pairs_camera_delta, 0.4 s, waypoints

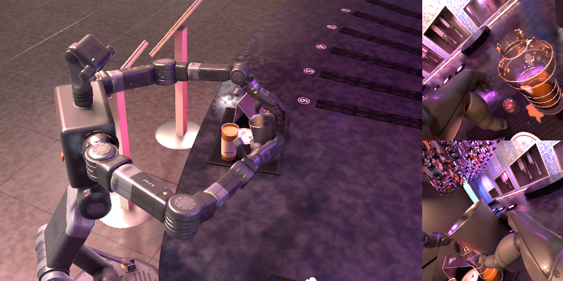R 189 -8 1717, -1 -41 91, 97 -23 -10, 65, tips 17 7 124, 20 88 125, 3 87 125, -13 86 122, -28 84 109. L 232 -84 1955, 14 82 56, -93 -8 36, 80, tips 15 1 125, 21 -94 126, 4 -94 125, -12 -95 122, -27 -96 106. Camera 2239, 3 -79 -61

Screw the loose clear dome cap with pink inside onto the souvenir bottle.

R: position x=-20 y=+24 z=+0 rotation rx=+3.7 ry=-4.5 rz=+12.0 grip=-15 thumb thumb_x=+1 thumb_y=+46 thumb_z=-11 index index_x=+0 index_y=-27 index_z=-3 middle middle_x=+0 middle_y=-14 middle_z=-2 ring ring_x=+1 ring_y=-6 ring_z=-1 little little_x=+0 little_y=-3 little_z=+0 | L: position x=+23 y=+36 z=+18 rotation rx=+0.0 ry=-0.1 rz=+0.1 grip=+1 thumb thumb_x=+0 thumb_y=+0 thumb_z=+0 index index_x=+0 index_y=+0 index_z=+0 middle middle_x=+0 middle_y=+0 middle_z=+0 ring ring_x=+0 ring_y=-1 ring_z=+0 little little_x=+0 little_y=+0 little_z=+1
